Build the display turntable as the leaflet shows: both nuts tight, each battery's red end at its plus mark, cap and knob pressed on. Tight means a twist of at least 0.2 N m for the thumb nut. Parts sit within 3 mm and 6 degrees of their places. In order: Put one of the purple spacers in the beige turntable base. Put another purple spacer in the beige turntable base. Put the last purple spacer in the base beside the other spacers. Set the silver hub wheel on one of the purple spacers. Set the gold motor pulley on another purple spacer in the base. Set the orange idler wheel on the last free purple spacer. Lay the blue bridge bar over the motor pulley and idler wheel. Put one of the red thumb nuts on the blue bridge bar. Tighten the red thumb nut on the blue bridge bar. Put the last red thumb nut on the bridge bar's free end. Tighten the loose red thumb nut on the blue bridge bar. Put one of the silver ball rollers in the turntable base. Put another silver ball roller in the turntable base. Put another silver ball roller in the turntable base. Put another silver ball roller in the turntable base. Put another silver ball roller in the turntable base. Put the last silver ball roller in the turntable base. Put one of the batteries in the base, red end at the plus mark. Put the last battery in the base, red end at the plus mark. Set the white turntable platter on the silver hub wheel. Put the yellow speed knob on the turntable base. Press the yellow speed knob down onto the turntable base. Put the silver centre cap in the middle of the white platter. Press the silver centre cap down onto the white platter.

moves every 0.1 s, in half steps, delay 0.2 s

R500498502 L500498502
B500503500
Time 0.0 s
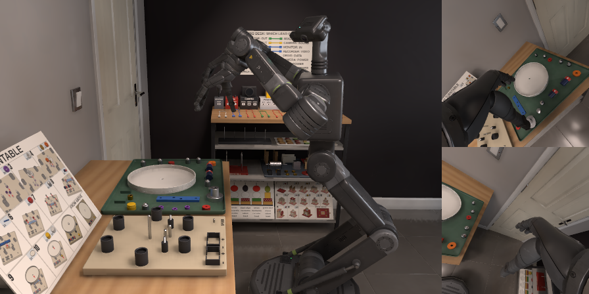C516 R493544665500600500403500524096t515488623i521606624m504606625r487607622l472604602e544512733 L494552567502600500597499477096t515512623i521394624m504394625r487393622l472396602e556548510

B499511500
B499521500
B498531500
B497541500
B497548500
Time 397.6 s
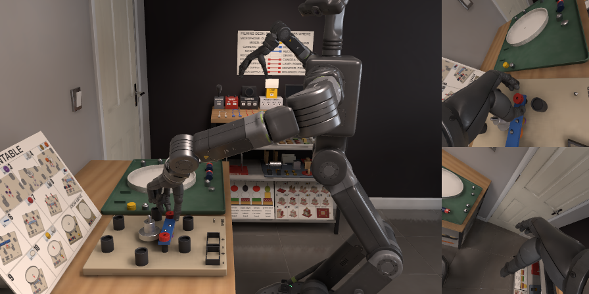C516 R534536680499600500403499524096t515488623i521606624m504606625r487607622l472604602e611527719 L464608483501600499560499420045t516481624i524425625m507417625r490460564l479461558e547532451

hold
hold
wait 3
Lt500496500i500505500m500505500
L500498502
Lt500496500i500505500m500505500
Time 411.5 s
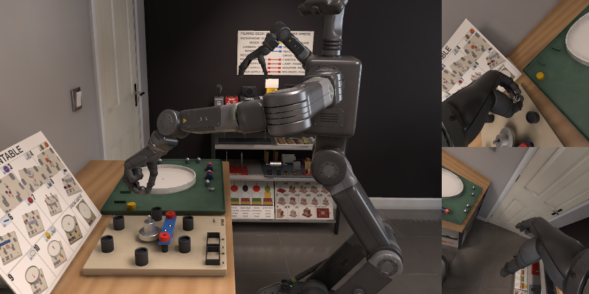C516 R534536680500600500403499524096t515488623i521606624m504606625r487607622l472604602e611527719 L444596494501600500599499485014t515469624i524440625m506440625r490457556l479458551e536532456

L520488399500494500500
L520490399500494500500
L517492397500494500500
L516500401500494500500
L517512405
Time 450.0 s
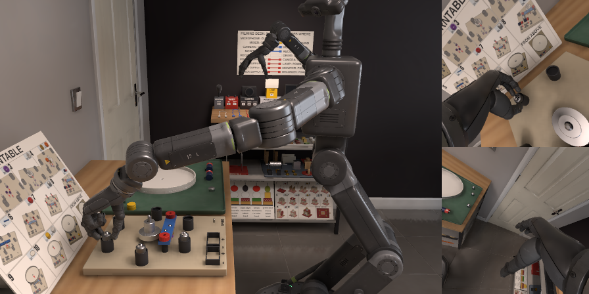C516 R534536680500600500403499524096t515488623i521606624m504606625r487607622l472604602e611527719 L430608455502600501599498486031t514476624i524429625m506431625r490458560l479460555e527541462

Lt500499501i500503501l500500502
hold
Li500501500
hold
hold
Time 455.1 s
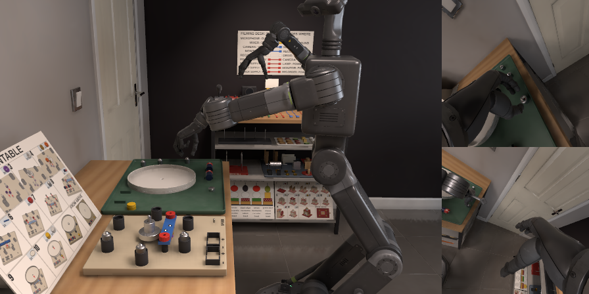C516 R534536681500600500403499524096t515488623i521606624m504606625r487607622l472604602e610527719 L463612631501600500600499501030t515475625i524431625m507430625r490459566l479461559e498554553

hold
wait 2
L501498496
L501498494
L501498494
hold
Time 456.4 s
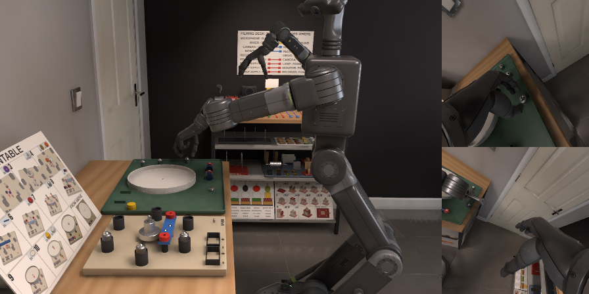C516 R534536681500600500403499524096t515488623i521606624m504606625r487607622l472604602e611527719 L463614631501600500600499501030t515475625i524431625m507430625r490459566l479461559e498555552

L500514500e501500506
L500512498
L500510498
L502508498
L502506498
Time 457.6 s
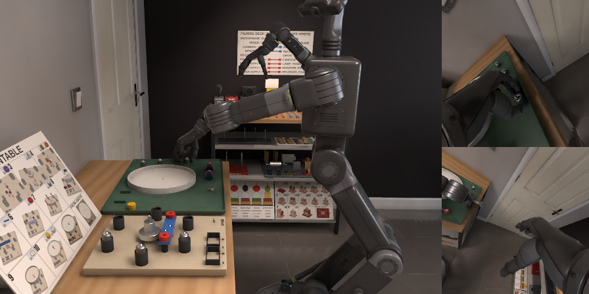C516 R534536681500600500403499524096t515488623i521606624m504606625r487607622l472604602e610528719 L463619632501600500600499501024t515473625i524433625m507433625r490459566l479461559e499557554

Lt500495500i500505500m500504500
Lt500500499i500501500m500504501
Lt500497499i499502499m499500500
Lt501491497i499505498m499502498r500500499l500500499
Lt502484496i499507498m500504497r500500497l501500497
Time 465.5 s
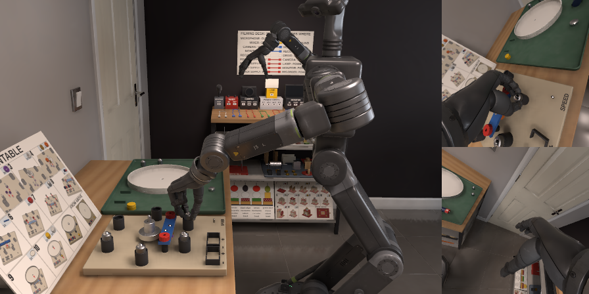C516 R534536680499600501403499524096t515488623i521606624m504606625r487607622l472604602e611528719 L477608481501600499578499438018t514468624i524436626m506435625r490457556l479458550e562528448

Li500497500m500498500r500503507l500501506
Lt500502500r500501505l500501505
Lr500500504l500501504
Ll500501503
hold
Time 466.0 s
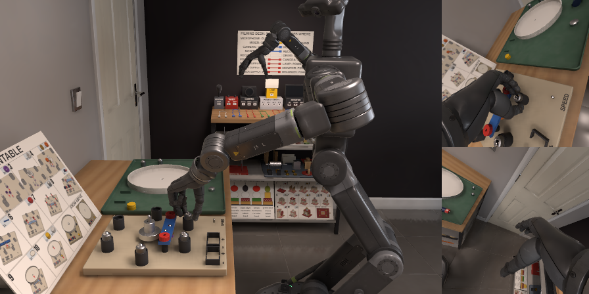C516 R534536680499600500403499524096t515488623i521606624m504606625r487607622l472604602e611528719 L477608481501600499578499438029t515475624i524431626m506431625r490460565l479461558e562528448

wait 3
L496498503
L494496503
L494490503
L494484503
L497476505
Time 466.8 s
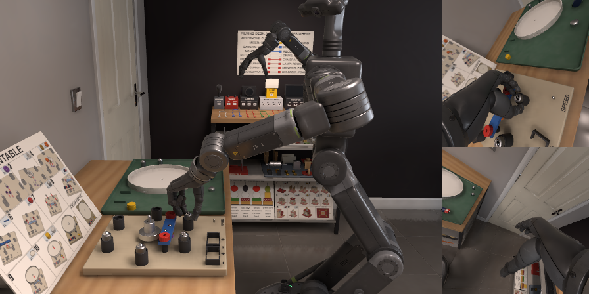C516 R534536680499600500403499524096t515488623i521606624m504606625r487607622l472604602e611528719 L476607482501600499578499438029t515475625i524431626m506431625r490459566l479461560e562528448

L496470509
L491468528500498500500
L487472551500496500500
L480478577500494498500
L474484592500492498500
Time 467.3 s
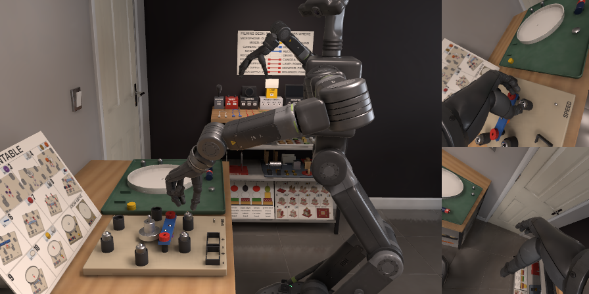C516 R535536680499600501403499524096t515488623i521606624m504606625r487607622l472604602e611528719 L475600487501600499579499439029t515475625i524431626m506431625r490459566l479461560e561527448

L472490601500494500500
L472494601500496500500
L472498601502496500500
L470502601502496500500e424516526
Re502498500 L468502604500496500500
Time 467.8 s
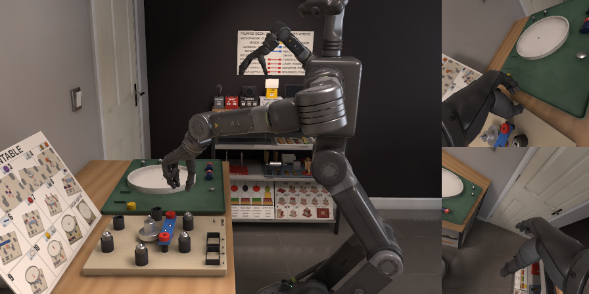C516 R534536680499600501403499524096t515488623i521606624m504606625r487607622l472604602e611528719 L468598512502600500582498443029t515475625i524431626m506431625r490459566l479461560e547531451

L464498604e414514542
Re496504501 L466502602500496500500
L464500602e417512554
L470504601
L471494605500498502500
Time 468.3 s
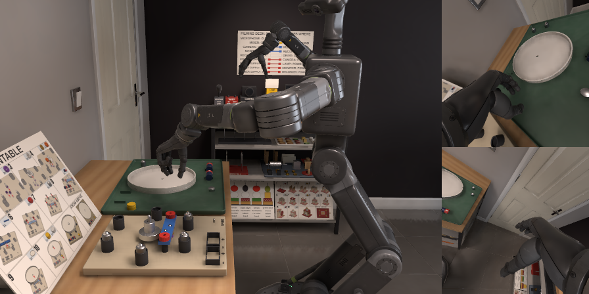C516 R534537680500600500403500524096t515488623i521606624m504606625r487607622l472604602e611527719 L460599538502600500584498446029t515475625i524431626m506431625r490459566l479461560e525536463

L476498602500496502500
L476496598500496502500
L473498595e439508576
L470502599500498500500
L468506600500496500500
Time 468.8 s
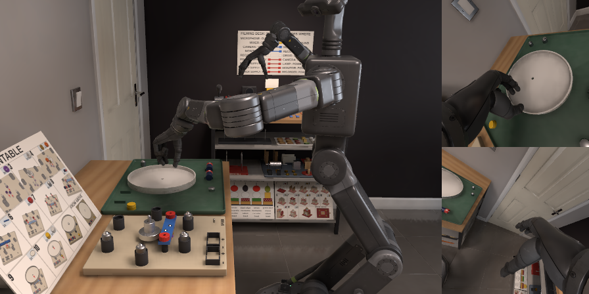C516 R534536680500600501403499524096t515488623i521606624m504606625r487607622l472604602e611527719 L453598565502600500585499447029t515475625i524431626m506431625r490459566l479461560e507540481

L468508600
L470506601500498502500
L472500603500498502500e464504600
L474500600500496502500
L473502595
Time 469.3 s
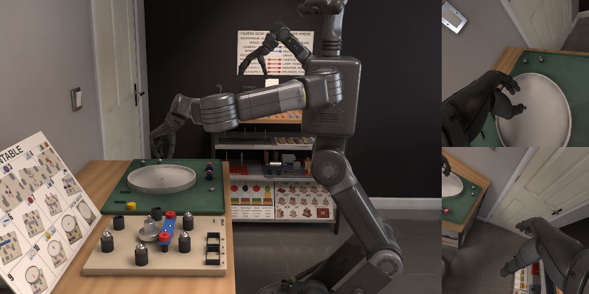C516 R534536681500600500403499524096t515488623i521606624m504606625r487607622l472604602e611528719 L445600592502600500586498450029t515475625i524431626m506431625r490459566l479461560e495542507

L473510595500498502500
L472518593500498502500
L476526590e504512609
L480528581502498500500
L483528564502498502500
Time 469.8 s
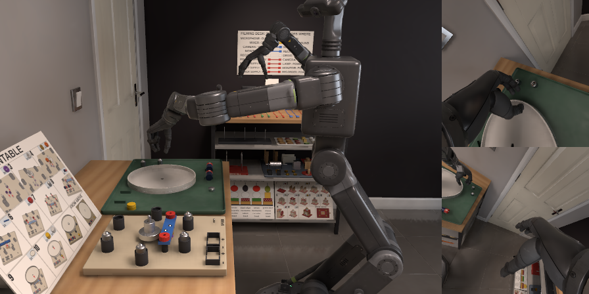C516 R534536681500600500403500524096t515488623i521606624m504606625r487607622l472604602e611528719 L437604617502600499587498451029t515475625i524431626m506431625r490459566l479461560e492545534

L486530543
L491524518
L496520503
L499514496
L500510498
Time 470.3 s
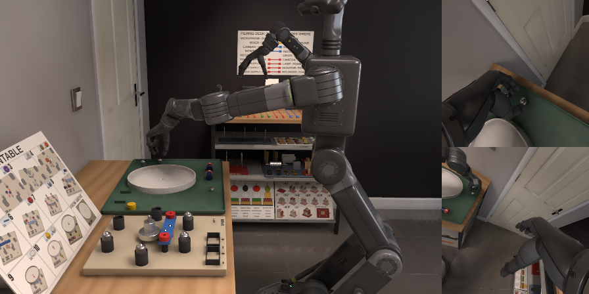C516 R534537681500600500403500524096t515488623i521606624m504606625r487607622l472604602e611527719 L434611628502600500588498452029t515475625i524431626m506431625r490459566l479461560e495549548

hold
hold
hold
hold
hold
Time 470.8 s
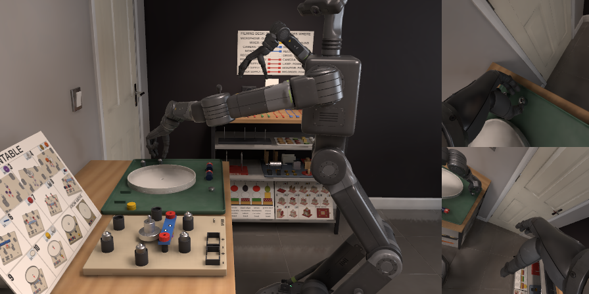C516 R534537681500600500403500524096t515488623i521606624m504606625r487607622l472604602e611527719 L434613628501600500588499452029t515475625i524431626m506431625r490459566l479461560e496550549

hold
L503496495
L503496493
L503496493
hold
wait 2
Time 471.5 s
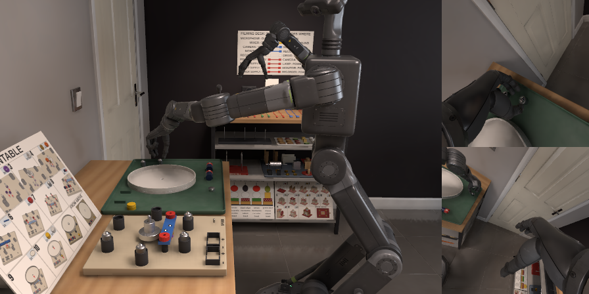C516 R534536681500600500403500524096t515488623i521606624m504606625r487607622l472604602e611527719 L434612627501600500588499452029t515475625i524431626m506431625r490459566l479461560e495550548

L502500498
L504504497
L504510497
L504514497
L502514498
L502514498
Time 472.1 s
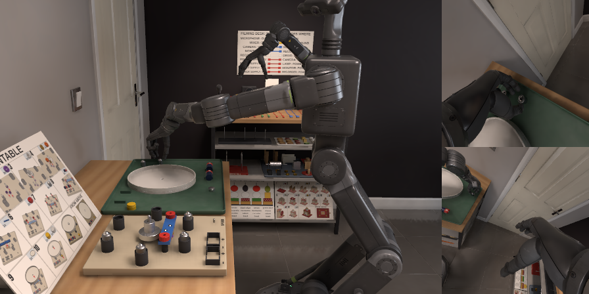C516 R534536681500600500403500524096t515488623i521606624m504606625r487607622l472604602e611527719 L435615627501600500588499452029t515475625i524431626m506431625r490459566l479461560e496551548

L502512498
L501512496
L501508496
L501506496
L502500498
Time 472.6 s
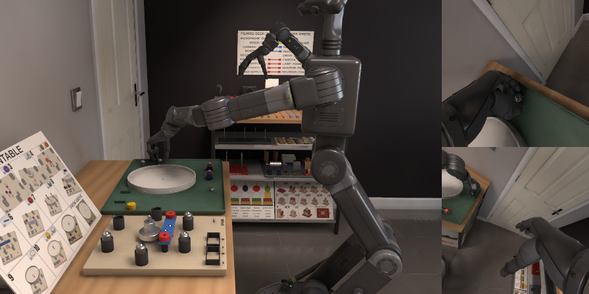C516 R534536681500600500403500524096t515488623i521606624m504606625r487607622l472604602e611527719 L435618627501600500588499452029t515475625i524431626m506431625r490459566l479461560e496553549

hold
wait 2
L500498500t500497500i500504500m500502500
L498496500t500494500i500506500m500504500
L500496500i500506500m500504501
Lt500495500i500507500m500504501
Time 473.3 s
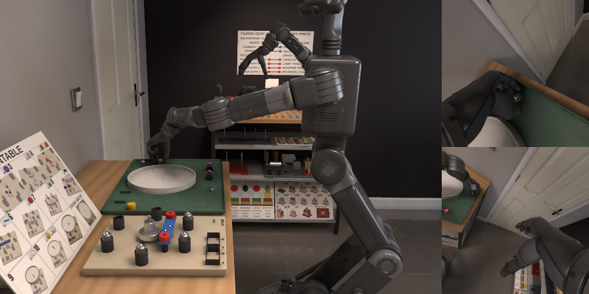C516 R534536681500600500403500524096t515488623i521606624m504606625r487607622l472604602e611527719 L435619627501600500588499452026t515474625i524433626m506432625r490459566l479461560e497553549

Lt500496500i500506500m500505500
Lt500500499i499502500m500506500
Lt500500499i499501499m500506499
Lt501495499i499505499m500501499
Lt501488497i499507498m500502498r500500498l500500498
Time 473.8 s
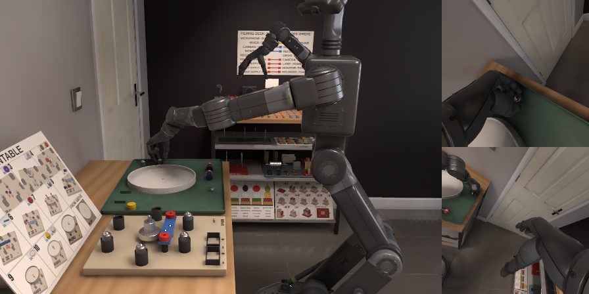C516 R534536681500600500403500524096t515488623i521606624m504606625r487607622l472604602e611527719 L435619627501600500588499452017t515471625i524439626m506439626r490459566l479461560e497553550

Lt501484496i499508498m500503498r500500497l501500497
Lt501486496m500504498r500500497
L502494498m500505498r500500497l501499497
L502490500t502487497r500500497
L502478498i498509497l500500498
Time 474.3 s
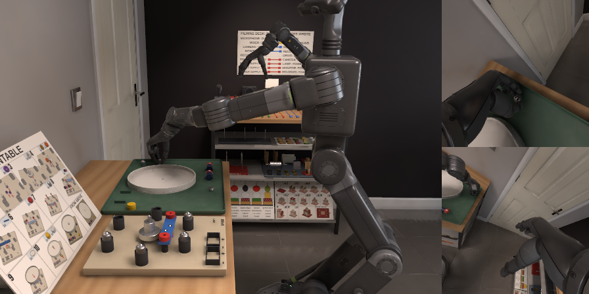C516 R534536681500600500403500524096t515488623i521606624m504606625r487607622l472604602e611527719 L435619627501600500588499452014t514469624i524440626m506439625r490459563l479461557e497553549

L501466496t503486496r500499497l500500498
L501460484500498500500l500500498e485474476
L504460465r500499497l500499498
L503460440t502485496i498510497m499506498
L504460422t502484495m499507497r500499498l500499499
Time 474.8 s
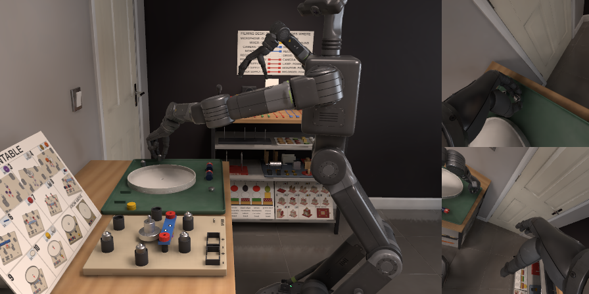C516 R534537681500600500403500524096t515488623i521606624m504606625r487607622l472604602e610528719 L435612625501600500588499453014t514469624i524440626m506439625r490459558l479460553e494549544

L503464406500498498500t503483495i498511496l500499499
L503470396r500499499
L501476394500498500500l500499499e504482404
L499484396500496500500
L497490397
